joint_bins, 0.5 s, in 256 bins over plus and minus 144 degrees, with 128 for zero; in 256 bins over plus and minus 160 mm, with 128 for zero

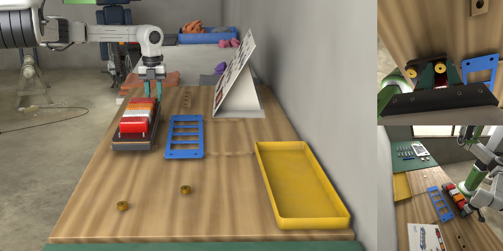R joints -112 79 93 69 -81 -83 125, 489 552 75, 0 0 -100, 99 14 0, 32. Torso joints 473. Base. Camera 937 -939 533, -20 92 -35, 98 20 -3

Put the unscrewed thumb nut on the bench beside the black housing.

128 129 129 128 127 129 157 0 127 128 128 128
